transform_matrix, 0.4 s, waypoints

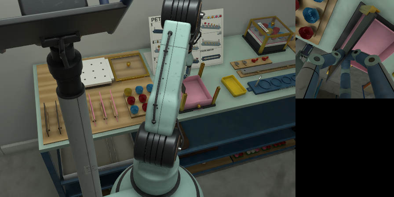R 381 -278 151, -5 4 -100, -3 -100 -4, 0, tips 0 -8 147, 5 5 146, -5 5 146. Base. Camera -405 216 1030, 60 -27 -75, -33 -94 7
matrix: 0.998 -0.027 -0.054 0.381 -0.025 -0.999 0.037 -0.278 -0.055 -0.035 -0.998 0.151; gripper: 0.000; thumb: 0.000 -0.008 0.147; index: 0.005 0.005 0.146; middle: -0.005 0.005 0.146
base: 0.000 0.000 0.000

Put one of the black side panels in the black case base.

matrix: 0.997 -0.027 -0.066 0.380 -0.025 -0.999 0.040 -0.278 -0.067 -0.039 -0.997 0.146; gripper: 0.022; thumb: 0.000 0.014 0.133; index: -0.018 -0.010 0.126; middle: 0.018 -0.011 0.126
